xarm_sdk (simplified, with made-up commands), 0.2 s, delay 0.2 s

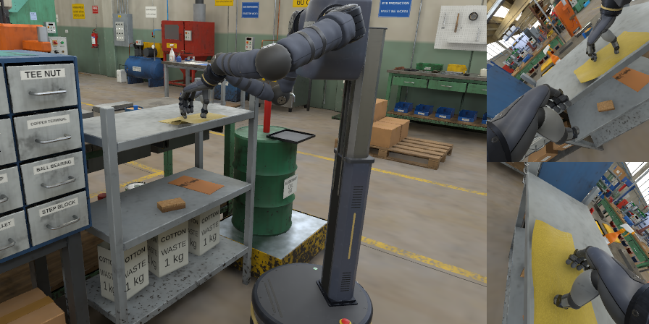R 508 -262 1016, 2 0 -100, 99 15 2, 68, tips 15 4 124, 21 88 125, 4 88 125, -12 89 121, -27 90 108. L 511 11 1087, 10 -10 -99, -68 72 -14, 44, tips 15 -17 124, 21 -76 125, 4 -76 125, -12 -77 122, -28 -79 109. Camera 561 1457 1375, -15 -94 -31, -99 14 4
right.set_servo_cartesian([508.2, -261.7, 1016.3, 178.7, 0.1, 98.9])
right.set_gripper_position(606)
right.move_thumb(14.9, 4.4, 124.5)
right.move_index(21.1, 88.0, 125.5)
right.move_middle(3.9, 87.6, 125.5)
right.move_ring(-12.1, 88.7, 121.2)
right.move_little(-27.1, 89.9, 108.4)
left.set_servo_cartesian([510.8, 10.9, 1087.1, -172.0, 0.1, -136.4])
left.set_gripper_position(388)
left.move_thumb(15.1, -17.2, 124.4)
left.move_index(21.2, -76.0, 125.4)
left.move_middle(3.8, -76.0, 125.1)
left.move_ring(-12.3, -77.0, 121.9)
left.move_little(-28.0, -79.0, 109.2)

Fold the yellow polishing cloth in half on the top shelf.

right.set_servo_cartesian([513.5, -271.9, 1013.1, 178.7, -0.2, 87.2])
right.set_gripper_position(601)
right.move_thumb(15.3, 5.6, 124.5)
right.move_index(21.0, 87.5, 125.5)
right.move_middle(3.9, 88.3, 125.7)
right.move_ring(-12.1, 88.1, 121.2)
right.move_little(-27.1, 90.0, 108.4)
left.set_servo_cartesian([442.1, 77.3, 1050.5, -175.5, 0.0, -137.2])
left.set_gripper_position(387)
left.move_thumb(15.2, -17.1, 124.4)
left.move_little(-27.9, -79.2, 109.1)
